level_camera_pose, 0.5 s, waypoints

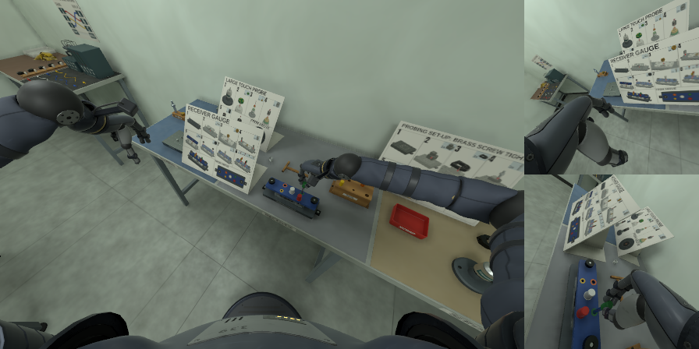R 167 544 416, -3 100 3, -49 -4 87, 7, tips 15 34 124, 24 55 126, 6 56 126, -10 43 56, -22 41 51. L -360 346 391, 0 100 0, 17 0 -99, 73, tips 15 -3 125, 24 -91 126, 6 -91 126, -10 -40 66, -21 -39 59. Base. Head 0 50. Camera 679, 0 77 64, 100 0 0
R542636354497600503451496587007t500500500i500500500m500500500r500500500l500500500 L410587348500600500517500401073t500500500i500500500m500500500r500500500l500500500 B500500500 E500500

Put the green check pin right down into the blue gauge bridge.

R542639354497600503451496587000t500513496i498493498m500493497 Li500499500m500499500
